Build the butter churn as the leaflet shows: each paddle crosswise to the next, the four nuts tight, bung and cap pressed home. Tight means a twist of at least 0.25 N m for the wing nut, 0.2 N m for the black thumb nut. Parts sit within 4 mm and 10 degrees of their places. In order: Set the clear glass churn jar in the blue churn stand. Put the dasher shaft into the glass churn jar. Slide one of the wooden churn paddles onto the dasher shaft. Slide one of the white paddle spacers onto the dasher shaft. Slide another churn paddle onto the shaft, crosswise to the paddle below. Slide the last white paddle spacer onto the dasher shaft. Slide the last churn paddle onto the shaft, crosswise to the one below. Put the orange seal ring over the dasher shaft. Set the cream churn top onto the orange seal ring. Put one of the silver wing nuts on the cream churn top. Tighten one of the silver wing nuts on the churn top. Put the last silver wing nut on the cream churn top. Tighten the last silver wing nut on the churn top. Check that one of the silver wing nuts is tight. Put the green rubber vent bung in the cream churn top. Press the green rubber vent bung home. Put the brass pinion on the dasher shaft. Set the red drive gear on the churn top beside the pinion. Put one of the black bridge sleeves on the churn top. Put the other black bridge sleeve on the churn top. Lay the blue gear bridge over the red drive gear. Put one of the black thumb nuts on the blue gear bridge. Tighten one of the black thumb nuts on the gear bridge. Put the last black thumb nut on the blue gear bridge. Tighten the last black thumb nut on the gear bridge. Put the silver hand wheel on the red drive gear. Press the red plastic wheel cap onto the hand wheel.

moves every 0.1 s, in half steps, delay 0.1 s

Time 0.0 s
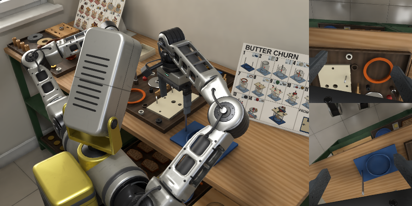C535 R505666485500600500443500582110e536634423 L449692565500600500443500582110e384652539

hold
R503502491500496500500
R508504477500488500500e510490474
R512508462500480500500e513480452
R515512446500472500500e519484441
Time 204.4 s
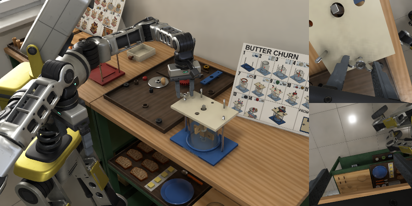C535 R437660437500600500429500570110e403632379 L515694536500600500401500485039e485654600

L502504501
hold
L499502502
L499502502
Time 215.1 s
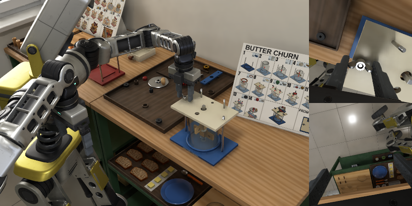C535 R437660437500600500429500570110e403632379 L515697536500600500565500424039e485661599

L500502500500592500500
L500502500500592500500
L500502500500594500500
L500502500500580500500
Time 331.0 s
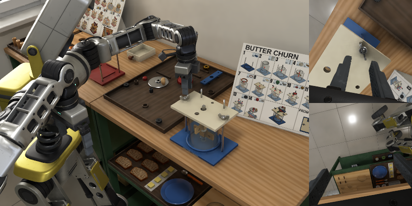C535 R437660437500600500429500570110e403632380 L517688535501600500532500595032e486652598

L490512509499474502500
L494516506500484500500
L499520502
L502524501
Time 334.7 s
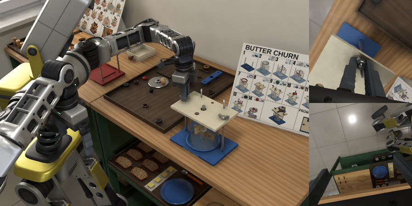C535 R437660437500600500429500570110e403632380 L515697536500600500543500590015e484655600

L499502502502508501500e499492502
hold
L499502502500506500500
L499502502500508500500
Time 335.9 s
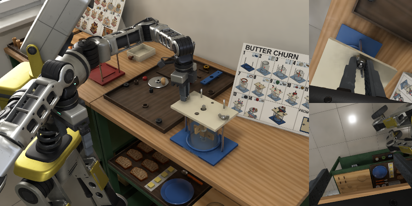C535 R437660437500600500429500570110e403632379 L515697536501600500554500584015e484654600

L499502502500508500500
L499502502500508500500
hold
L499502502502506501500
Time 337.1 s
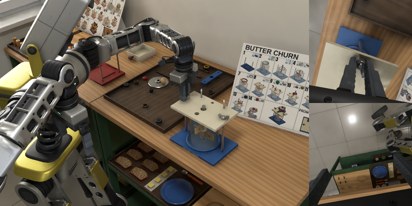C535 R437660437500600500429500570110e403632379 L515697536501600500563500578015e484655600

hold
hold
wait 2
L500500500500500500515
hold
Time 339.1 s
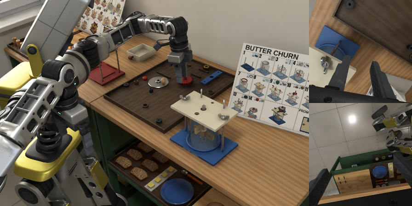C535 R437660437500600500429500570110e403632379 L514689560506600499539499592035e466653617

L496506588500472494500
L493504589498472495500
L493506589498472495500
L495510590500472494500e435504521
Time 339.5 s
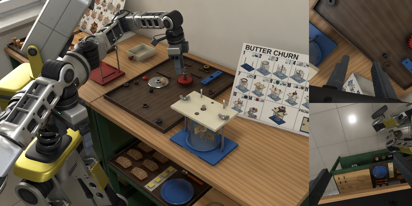C535 R437660437500600500429500570110e403632380 L513690580511599499519499598039e450653624

L498510587500472494500
L500510583498472495504
L499508585498472495500
L499510589500472494500e461502507
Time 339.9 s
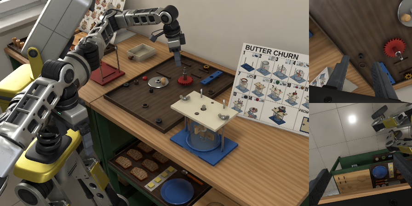C535 R437660437500600500429500570110e404633380 L513692599515599501497500600043e438653627

L501514592502472494497
L501518590503474492500
L500524587505474491500
L499528585505474491500
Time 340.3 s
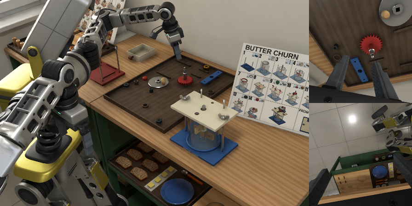C535 R437660437500600500429500570110e403633380 L513696620520598505476500597040e431653628

L501528585505476491500e482504502
L503526584505476491500
L503524584505474491500
L503524584506474494500
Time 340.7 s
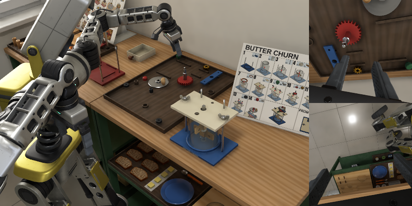C535 R437660437500600500429500570110e403632380 L513702639524596513458498591040e428653628

L503524584505474493500
L503524586505474491500
L499524589505476491500e511508500
L501524590505476491500
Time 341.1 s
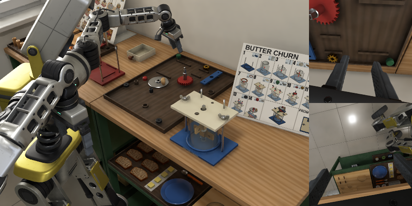C535 R437660437500600500429500570110e403633380 L514707658526594521440498580040e430654628

L500524587505474491500
L495526583507474492500
L497528571506478494500
L502530558504482495500
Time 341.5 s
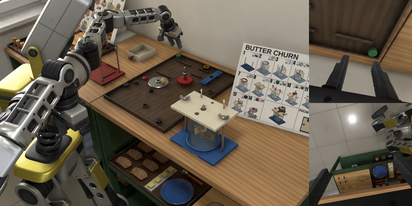C535 R437660437500600500429500570110e403633380 L513713677526592530426499567040e436655627

L506534541501490496500
L508538526
L508542518
L509542512
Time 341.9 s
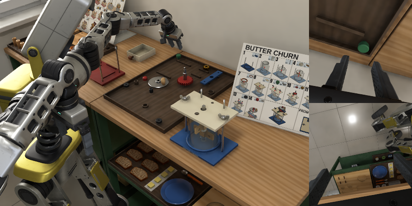C535 R437660437500600500429500570110e403633380 L514721686526591533422500562040e444656626

L505534508
L502522507
L501510504
hold
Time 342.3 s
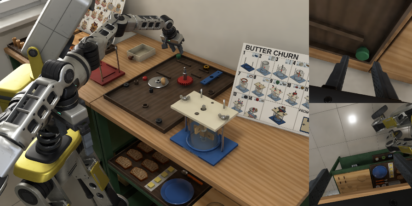C535 R437660437500600500429500570110e403633380 L515728688526591533422500562040e448657624

hold
L499502502503488499503
L500502506503478499500
L501502504503476499494
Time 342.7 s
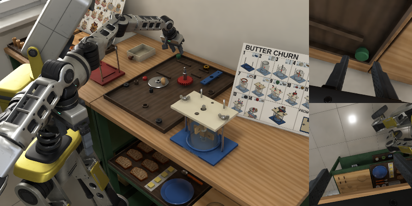C535 R437660437500600500429500570110e403633380 L515728688524590535418500557043e449657624

L501502504503476499493
L501500504503474499500
L501500504503474499500
L501500504503476499500
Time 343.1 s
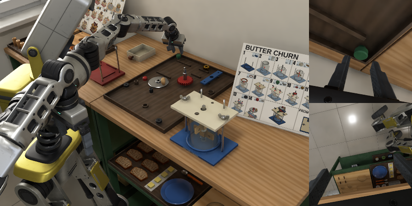C535 R437660437500600500429500570110e403633380 L515728689518589541409500540036e452657623

L501500503503476499497
L501502503503474499500
L501502503503476499500
L501504503502484501500
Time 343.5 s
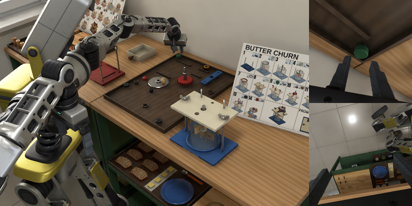C535 R437660437500600500429500570110e403633380 L515728690511589545403500522033e457658621

L499506504500492500500
L499508502
L500508500500500500503
L500508500
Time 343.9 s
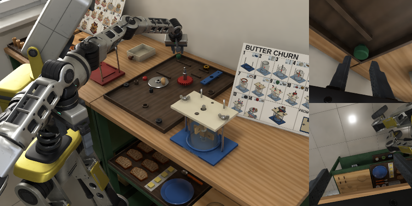C535 R437660437500600500429500570110e403633380 L515730690508588546401500517034e459659620

L500508500500500500495
hold
hold
hold
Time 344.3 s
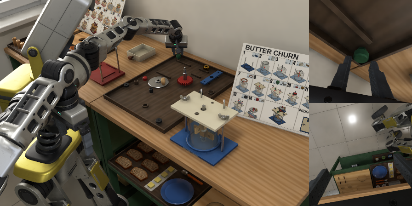C535 R437660437500600500429500570110e403633380 L515731690508588546401500517031e460659620

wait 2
L500502500
L502502501
L502504501
L503504499
L501504498
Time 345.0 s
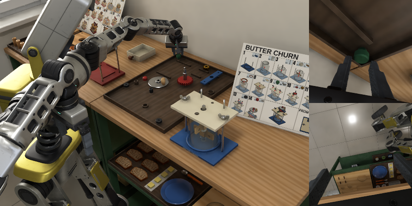C535 R437660437500600500429500570110e403633380 L516732690508588546401500517031e460660619

L500504500
L499504502
L498506499
L498506499
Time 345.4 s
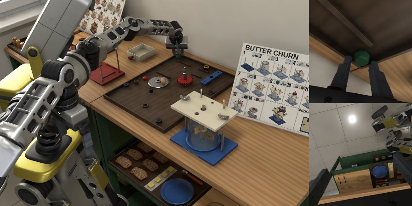C535 R437660437500600500429500570110e403633380 L516733690508588546401500517031e461660619

L500504500
L503504499
L503504499
L500504500
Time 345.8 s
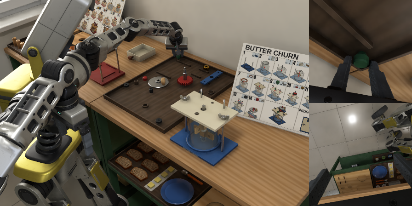C535 R437660437500600500429500570110e403633380 L516734690508588546401500517031e461660619

hold
hold
L500500500500500500497
L500502500
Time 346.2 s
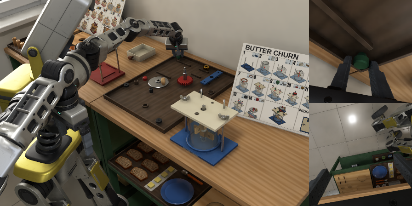C535 R437660437500600500429500570110e403633380 L516734690508588546401500517029e462661619

hold
L500500500500500500472
hold
hold
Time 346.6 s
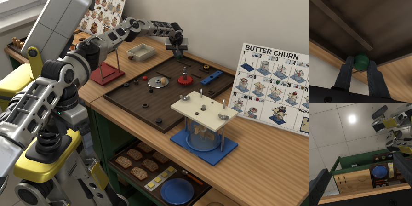C535 R437660437500600500429500570110e403633380 L516734690508588546401500517024e462661619

hold
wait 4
L500494500
L500486500
L499478502
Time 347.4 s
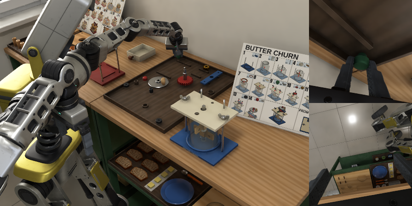C535 R437660437500600500429500570110e403633380 L516733690508588546401500517024e461660619

L499470502
L500468500
L500470500
L500478500
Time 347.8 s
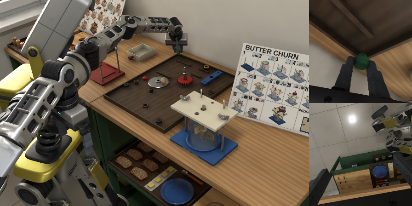C535 R437660437500600500429500570110e403633380 L516726690508588546401500517024e457658621

L500486500
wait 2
L500500500
hold
L499498496
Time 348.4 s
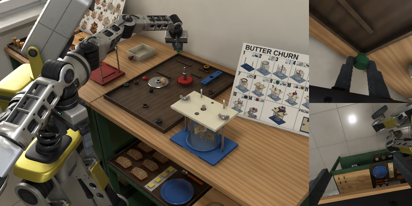C535 R437660437500600500429500570110e403633380 L516724690508588546401500517024e457658621

L497492480500502500500
L495484462500506500500
L493470444500510500500
L493458431499512502500
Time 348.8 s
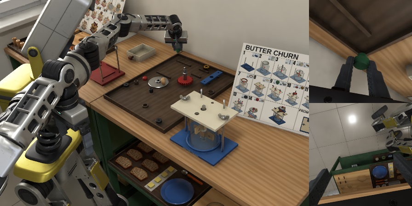C535 R437660437500600500429500570110e403633380 L515722684509588546402500520024e446656625

L493454425500514500500
Re500498500 L494458423498514499500e448502509
L494462423497514501500
L495464420499514502500
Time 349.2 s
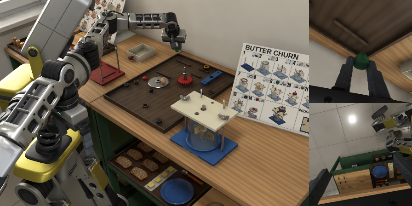C535 R437660437500600500429500570110e403632380 L513712668515588545405500530024e434656627

L495470415499510502500
L495476413497508501500
L496480411497508501500e491504501
L494484413499506502500
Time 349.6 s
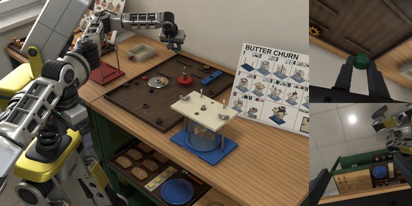C535 R437660437500600500429500570110e404633380 L512705649518588544407500538024e430655628

L491486414499504502500
L487490412497504501500
L486490410497504501500
L487486408499504502500
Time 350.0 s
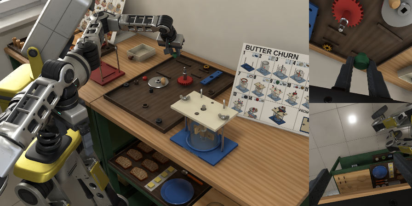C535 R437660437500600500429500570110e404633380 L510701630519588543409500541024e431655628

L490484411499506502500
Re501500498 L490486416e530506498
L491484418500504500500
L494480417500506500500
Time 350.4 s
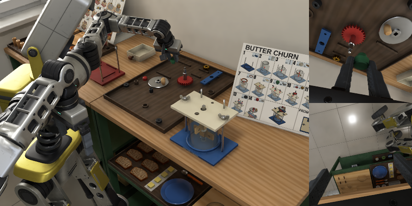C535 R437660437500600500429500570110e404633380 L507698610521588542410500544024e437655627

L492480416
L490480416497504501500
L491482414499506502500
L493486414500506500500
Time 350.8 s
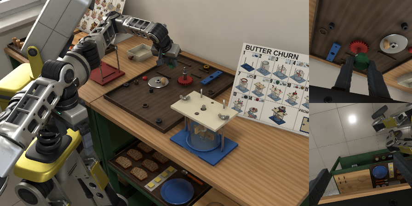C535 R437660437500600500429500570110e404633380 L505693591522588541412500548024e450654624

L493488425
L496490435499504502500
Re500500500 L498490435e558480468
L501488426500504500500
